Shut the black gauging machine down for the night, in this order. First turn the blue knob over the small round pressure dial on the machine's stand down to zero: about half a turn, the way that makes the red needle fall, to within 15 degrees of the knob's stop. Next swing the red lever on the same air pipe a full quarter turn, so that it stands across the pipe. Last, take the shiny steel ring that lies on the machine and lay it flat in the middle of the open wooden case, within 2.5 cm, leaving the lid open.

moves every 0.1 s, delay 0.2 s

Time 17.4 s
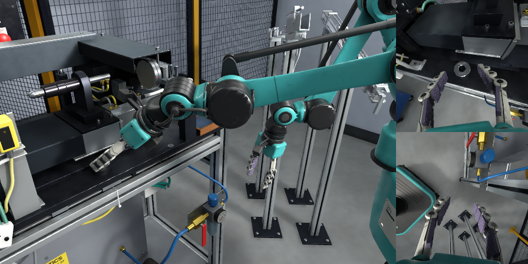C528 R550657465481598508444482581060e616518458 L445602408430567526535500594076e595536377

hold
L498501501
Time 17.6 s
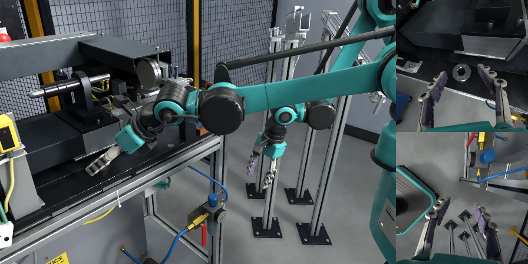C528 R550657465481598508444482581060e616518458 L442605410430567526535500594076e591541378

hold
L501498500501501500460
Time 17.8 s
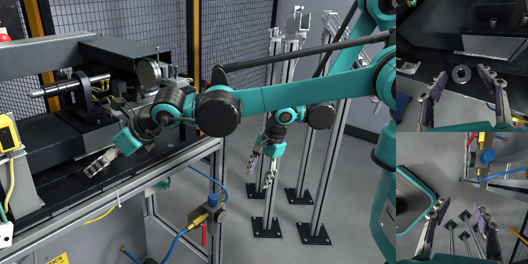C528 R550657465481598508444482581060e616518458 L441607410430567526535500594076e589543378

L501498500501501500460
L501498499500500500460
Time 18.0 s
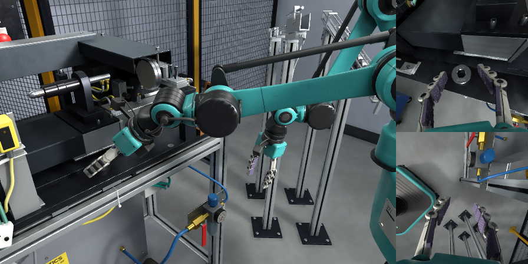C528 R550657465481598508444482581060e616518458 L441607410430567526535500594076e589543378

R501498499
L501498500500500500469
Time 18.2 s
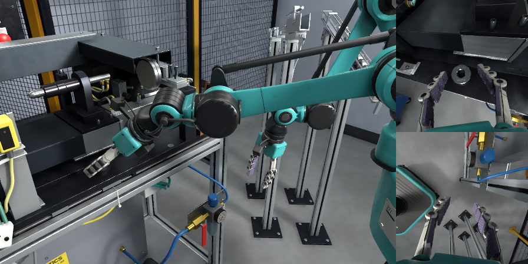C528 R550657465481598508444482581060e616518458 L441607410430567526535500594076e589543378

hold
L501497500
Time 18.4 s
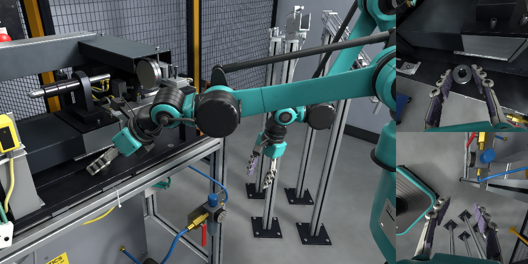C528 R550657464481598508444482581060e616518458 L441607410430567526535500594047e589543378

L502491499
L504484498
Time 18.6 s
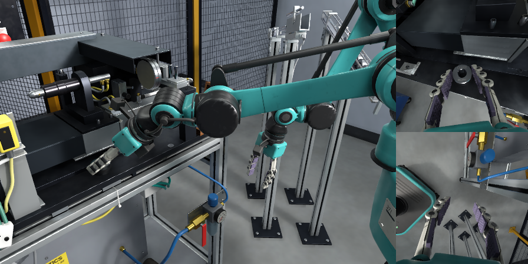C528 R550657464481598508444482581060e616518458 L441607410430567526535500594047e589543378

L510473496
L515468494
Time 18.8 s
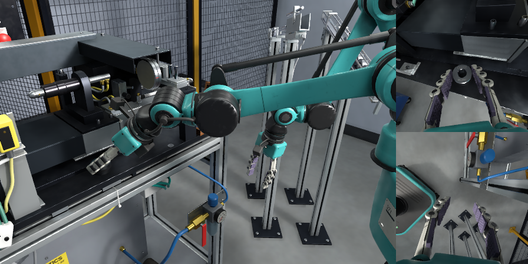C528 R550657464481598508444482581060e616518458 L441606410431567526535500594047e589543378

L514474495500500501500
hold
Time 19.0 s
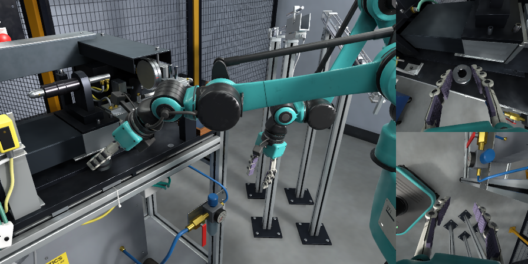C528 R550657464481598508444482581060e616518458 L442601410431567526535500594047e591541378

L503494499
hold
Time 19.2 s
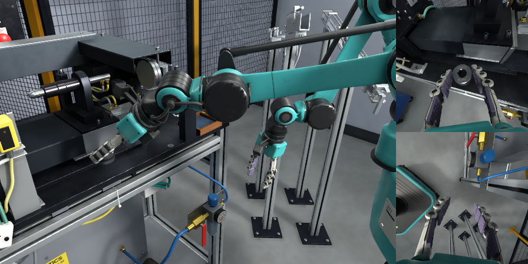C528 R550657464481598508444482581060e616517458 L445597409430567526535500594047e594537377

hold
hold
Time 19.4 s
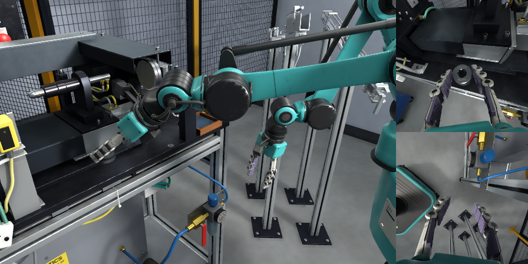C528 R550657464481598508444482581060e616518458 L445597409430567526535500594047e594537377

hold
L515496500500502500500
L530493501500504500500
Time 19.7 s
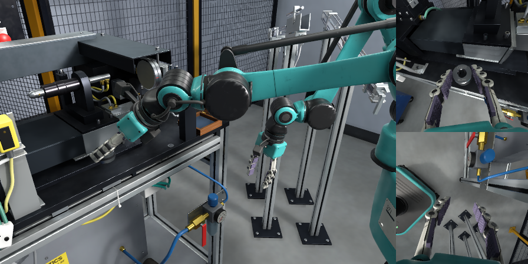C528 R550657464481598508444482581060e616518458 L445597409430567526535500594047e594536377

L549490504500507500500
L561488507500509499500
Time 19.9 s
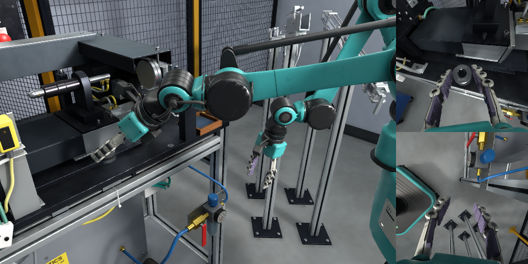C528 R550657464481598508444482581060e616518458 L447597409431567527536500593047e595536377

L566488513499510499500
L567488519499510499500
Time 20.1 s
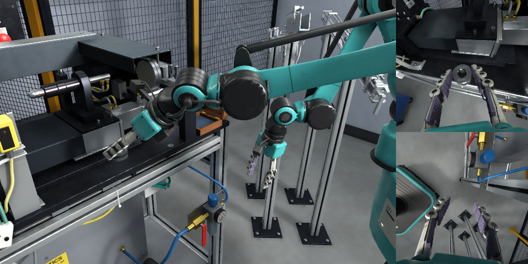C528 R550657464481598508444482581060e616518458 L455595409432566530540500592047e600530376

L566489527500511499500
L564491533500511499500
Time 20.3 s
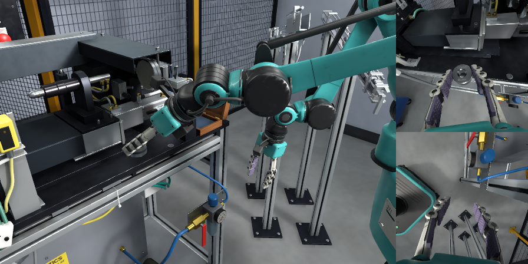C528 R550657464481598508444482581060e616518458 L467593412434567533545500589047e609523375

L560493539500511499500
L556495544500511499500
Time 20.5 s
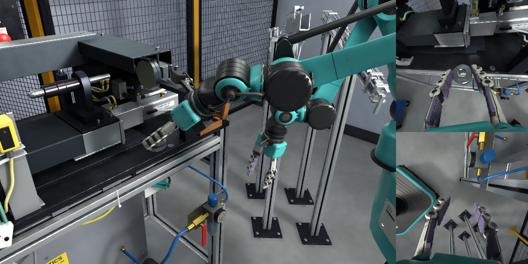C528 R550657464481598508444482581060e616518458 L478592416436567537551500586047e617518375

L553497547500511500500
L551499548501511500500
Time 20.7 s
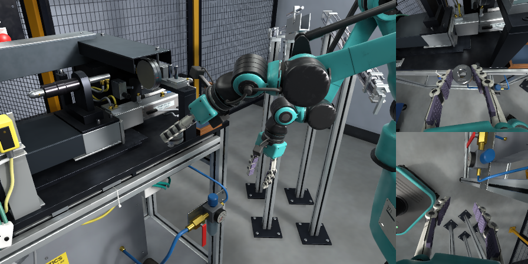C528 R550657464481598508444482581060e616518458 L488591423439567541556500583047e624514376

L551499548501511500500
L551499547501511500500
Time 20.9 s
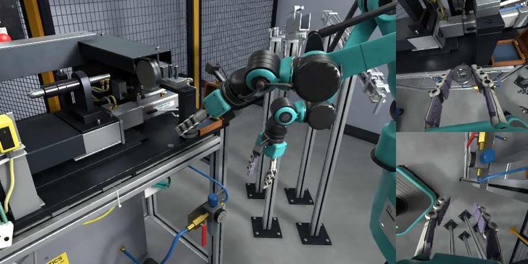C528 R550657464481598508444482581060e616518458 L497591431441568545561501579047e629512376

L544498543500509500500
L536498537501508500500
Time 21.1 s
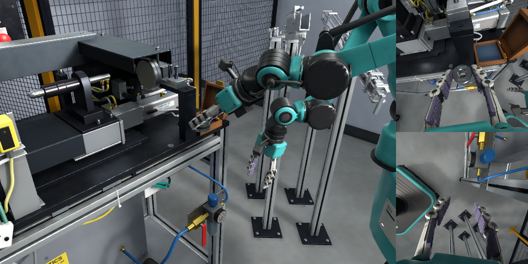C528 R550657464481598508444482581060e616518458 L503591438443567548565500576047e633511377

L524498529501506500500
L515498522501505500500
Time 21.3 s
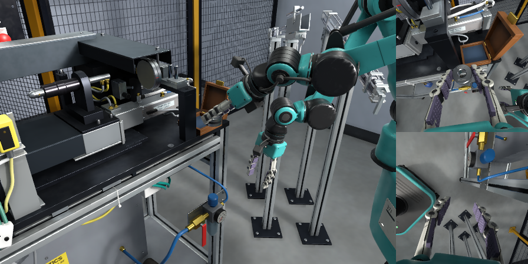C528 R550657464481598508444482581060e616518458 L513591447447567551570501572047e637510377

L508498513
hold
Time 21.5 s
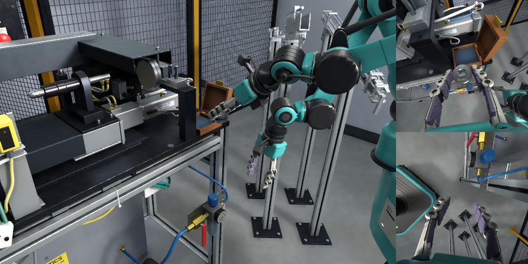C528 R550657464481598508444482581060e616518458 L516592452449567554572500569047e638509378

hold
hold
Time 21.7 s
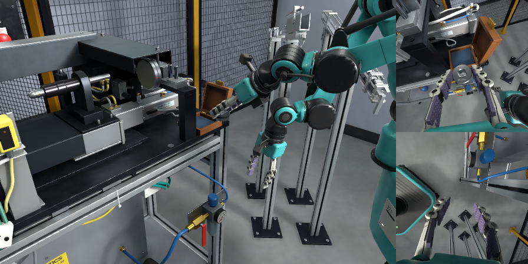C528 R550657464481598508444482581060e616518458 L518592455449567554573500568047e638509378

L495499507
L488502516
L479505527
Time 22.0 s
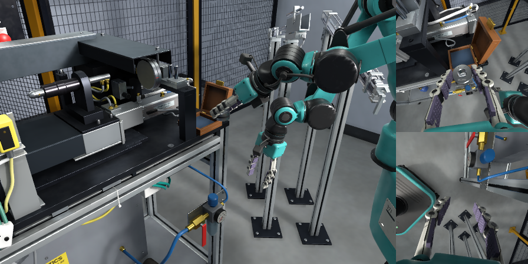C528 R550657464481598508444482581060e616518458 L518592455450567555573500568047e638509379

L474507534
L472511536
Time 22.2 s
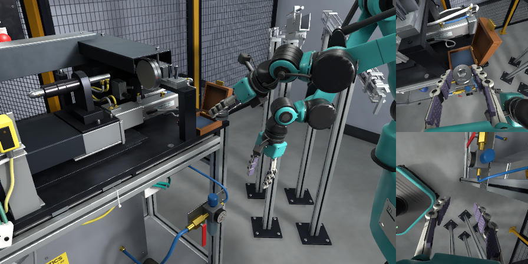C528 R550657464481598508444482581060e616518458 L516592457450567555573500568047e636510380

L473516534
L480520525
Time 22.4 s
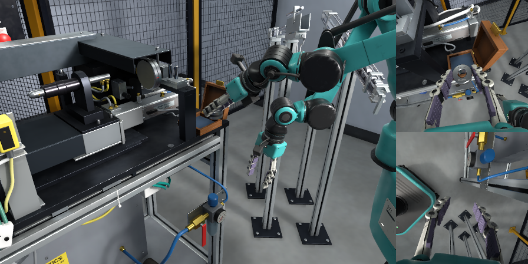C528 R550657464481598508444482581060e616518458 L511594463450567554573500568047e631512383

L488521515
L496517505
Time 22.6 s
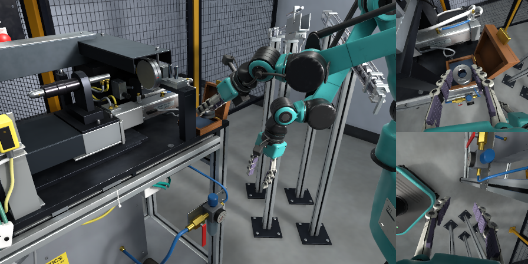C528 R550657465481598508444482581060e616518458 L506597469450567554573500568047e625516387

L500513501
L500508499
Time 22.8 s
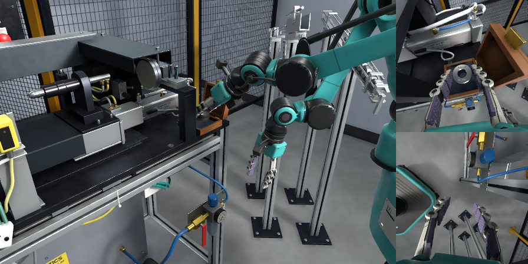C528 R550657465481598508444482581060e616518458 L503601473450567554573500568047e621519390

L500505499
hold
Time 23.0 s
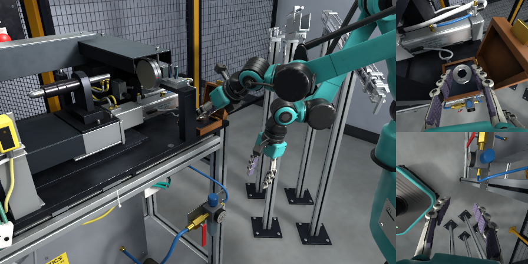C528 R550657465481598508444482581060e616518458 L503604473449567555573500568047e619520391

hold
L500502499500500500515
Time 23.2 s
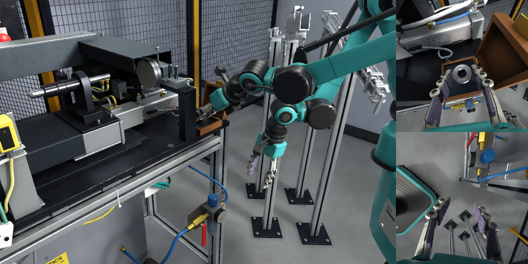C528 R550657464481598508444482581060e616518458 L503605473449567555573500568047e619520391

L500502499500500500507
hold
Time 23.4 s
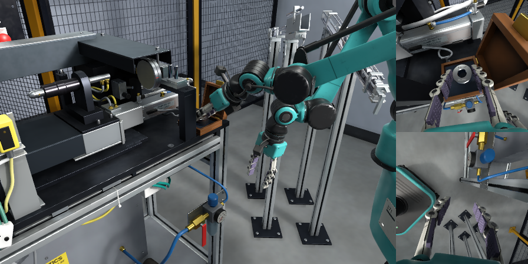C528 R550657465481598508444482581060e616518458 L503605473449566555573500568047e619520391

hold
hold
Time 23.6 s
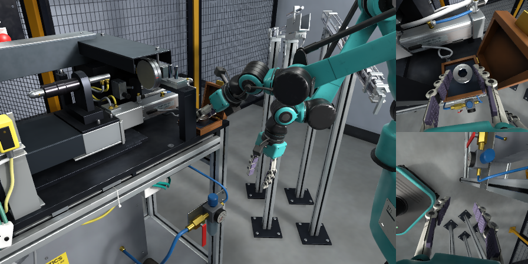C528 R550657464481598508444482581060e616518458 L502606473449566555573500568062e618520392

hold
L502497498
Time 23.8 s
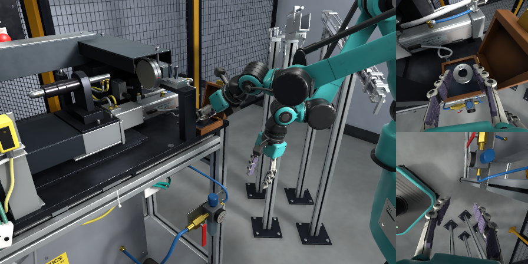C528 R550657465481598508444482581060e616518458 L502606473449566555573500568054e618520392

L507490494
L513481487
L522470477
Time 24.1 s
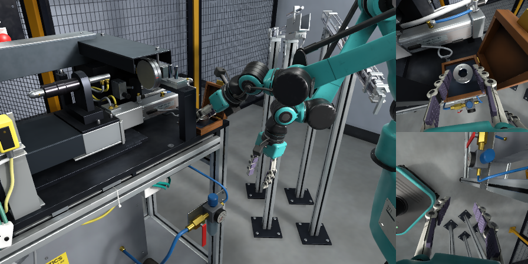C528 R550657464481598508444482581060e616518458 L502606473449566555573500568054e619520392

L528464469
L533464463
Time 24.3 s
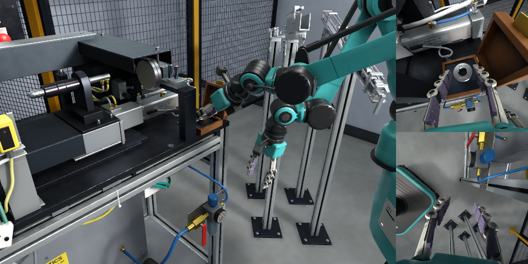C528 R550657465481598508444482581060e616518458 L504603472449567555573500568054e621519390

L534468462
L532473466
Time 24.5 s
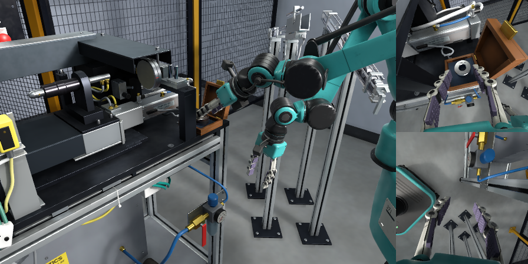C528 R550657465481598508444482581060e616518458 L508598467449567555573500568054e627515386

L527479471
L521484478
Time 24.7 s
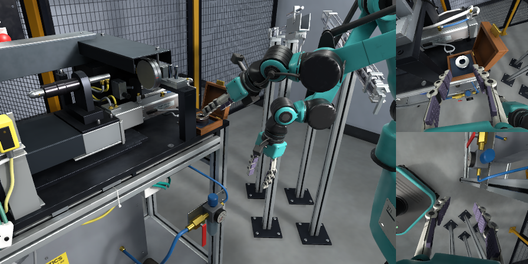C528 R550657464481598508444482581060e616518458 L514592461449567555573500568054e634511381

L515489484
L509493490
